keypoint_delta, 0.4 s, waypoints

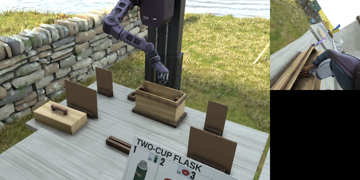R 153 707 1337, -8 98 -19, 81 -5 -58, 1, tips 13 32 104, 19 45 105, 5 46 104, -9 36 47, -18 35 42. Base. Camera 893, 0 49 87, 100 -1 0

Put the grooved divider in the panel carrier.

R501533499502500499495500504t508539473i495476485m498477483r500500500l500500500 B500500500
